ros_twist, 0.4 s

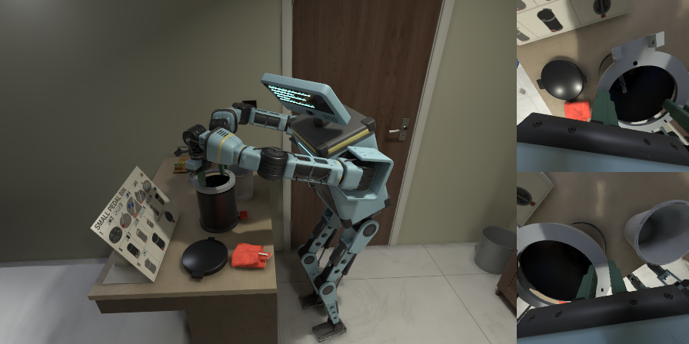R 500 -95 1113, 0 0 -100, -68 -73 0, 22. L 607 18 1136, 0 -1 -100, -69 -73 0, 0. Base. Camera 646 1088 1773, -22 -84 -50, -96 27 -5

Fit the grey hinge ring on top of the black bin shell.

right_twist: {linear: {x: 0.003, y: 0.001, z: -0.024}, angular: {x: 0.01, y: -0.02, z: 0.02}}
right_gripper: {position: 0.000}
left_twist: {linear: {x: 0.000, y: 0.002, z: -0.022}, angular: {x: 0.01, y: 0.00, z: 0.01}}
left_gripper: {position: 0.001}
cmd_vel: {linear: {x: 0.000, y: 0.000}, angular: {z: 0.000}}
